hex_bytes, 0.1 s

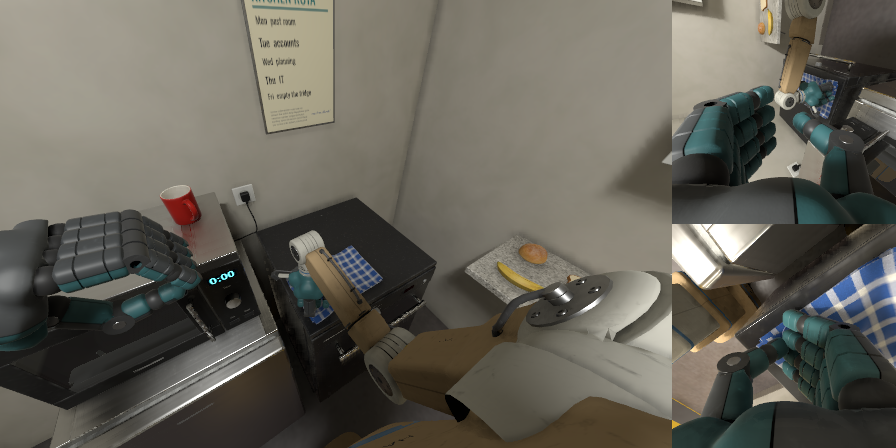R -75 698 426, 0 100 -2, 5 2 100, 0, tips 0 -6 176, 43 9 182, 14 9 182, -14 9 182, -43 9 182. L -236 265 206, 69 51 51, -38 86 -35, 26, tips 0 27 180, 43 -24 183, 14 -24 183, -14 -24 183, -43 -24 183. Head -31 39. Camera 735, 0 63 77, 100 0 0

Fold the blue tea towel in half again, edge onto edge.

7F67EA801800800800FFF800800800800800800800800800800800800800800800800800800800800800D4D800800800800800800800800800800800800800800800800800
